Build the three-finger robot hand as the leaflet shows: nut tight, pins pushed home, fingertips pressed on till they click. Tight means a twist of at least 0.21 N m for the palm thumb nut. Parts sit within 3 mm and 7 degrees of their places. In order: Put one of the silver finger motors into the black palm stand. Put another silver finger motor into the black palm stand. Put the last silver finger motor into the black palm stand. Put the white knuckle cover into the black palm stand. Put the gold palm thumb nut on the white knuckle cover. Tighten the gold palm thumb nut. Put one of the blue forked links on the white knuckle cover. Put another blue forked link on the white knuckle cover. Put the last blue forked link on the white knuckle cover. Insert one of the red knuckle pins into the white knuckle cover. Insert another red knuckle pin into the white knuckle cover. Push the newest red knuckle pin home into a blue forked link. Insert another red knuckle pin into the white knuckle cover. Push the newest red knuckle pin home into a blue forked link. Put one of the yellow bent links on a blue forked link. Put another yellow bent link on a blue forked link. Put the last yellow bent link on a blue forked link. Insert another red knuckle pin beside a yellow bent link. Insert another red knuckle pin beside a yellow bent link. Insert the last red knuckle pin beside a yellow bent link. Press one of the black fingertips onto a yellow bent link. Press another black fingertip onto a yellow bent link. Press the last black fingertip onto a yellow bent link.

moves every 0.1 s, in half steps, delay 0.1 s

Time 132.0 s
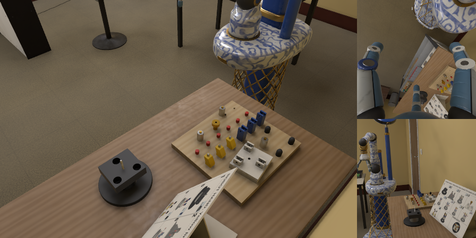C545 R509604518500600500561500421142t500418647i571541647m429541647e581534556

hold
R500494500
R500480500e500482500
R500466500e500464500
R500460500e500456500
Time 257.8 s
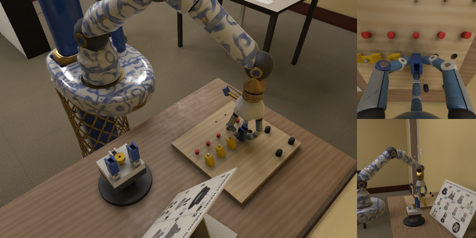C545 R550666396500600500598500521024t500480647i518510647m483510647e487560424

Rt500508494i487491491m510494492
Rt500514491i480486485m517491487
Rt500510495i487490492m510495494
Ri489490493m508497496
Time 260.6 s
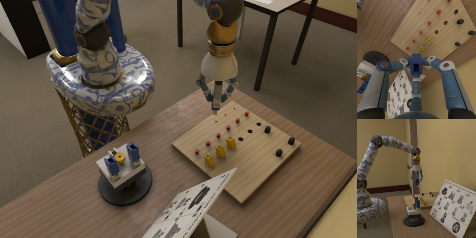C545 R522623387502600499576498435017t500481645i516509645m490506644e462536435

R414476476501580502500
R414482476500580500500
R414486476502580499500
R414490476503580501500
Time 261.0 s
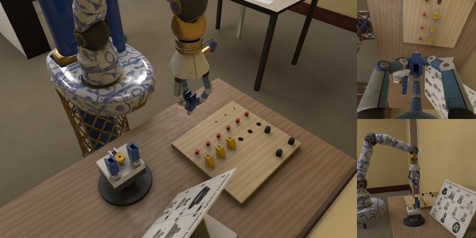C545 R504619382502600499526499403017t500481645i516509645m490506644e452531439

R414492476501580502500t500517491i484482487m508496495
R415496478500578500500
R417500477500578500500
R416506475500578500500t500516492m507496497
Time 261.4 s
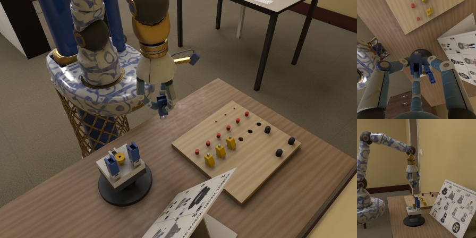C545 R485618377502600499467500406017t500481645i516509645m490506644e444528442

R416510475500578500500
R415516478502578499500
R415522478502580499500
R419536476500576500500
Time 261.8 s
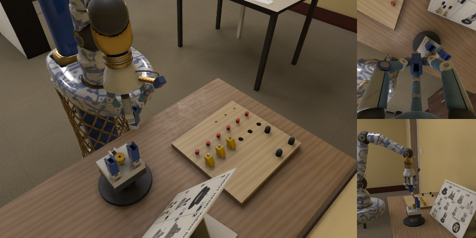C545 R467621371503600499420502441017t500481645i516509645m490506645e439528442

R427548478501570502500
R448554486501548502500t501517491i484482487m506496496
R474552493500524500500
R490536498
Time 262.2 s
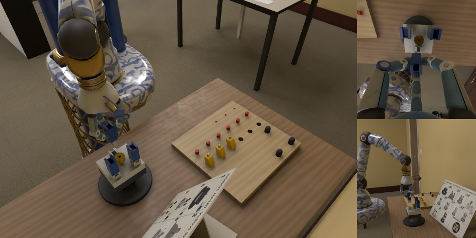C545 R453631367502600499402502481017t500481645i516509645m490506644e440529438

R498520501m505496497
hold
hold
hold
